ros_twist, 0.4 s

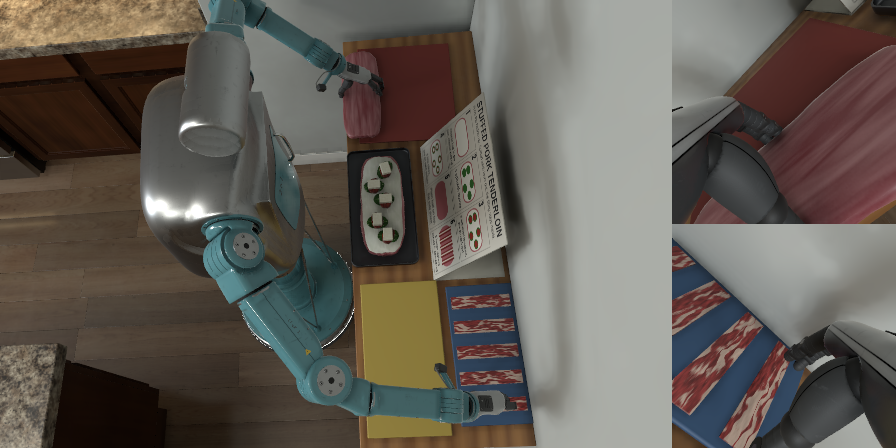R 521 -544 917, 0 0 -100, 100 -7 0, 96, tips 15 -13 123, 21 106 124, 4 106 125. L 348 426 881, 5 0 -100, -99 10 -5, 96, tips 15 16 120, 21 -106 124, 4 -107 125. Base. Camera 288 -636 2367, -4 39 -92, 99 -11 -9

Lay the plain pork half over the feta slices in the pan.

right_twist: {linear: {x: 0.000, y: 0.000, z: 0.000}, angular: {x: 0.00, y: 0.00, z: 0.00}}
right_gripper: {position: 0.096}
right_thumb: {thumb_x: 0.000, thumb_y: 0.000, thumb_z: 0.000}
right_index: {index_x: 0.000, index_y: 0.000, index_z: 0.000}
right_middle: {middle_x: 0.000, middle_y: 0.000, middle_z: 0.000}
left_twist: {linear: {x: -0.030, y: 0.003, z: -0.001}, angular: {x: 0.00, y: 0.00, z: 0.00}}
left_gripper: {position: 0.092}
left_thumb: {thumb_x: 0.000, thumb_y: 0.000, thumb_z: 0.000}
left_index: {index_x: 0.000, index_y: 0.000, index_z: 0.000}
left_middle: {middle_x: 0.000, middle_y: 0.000, middle_z: 0.000}
cmd_vel: {linear: {x: 0.000, y: 0.000}, angular: {z: 0.000}}
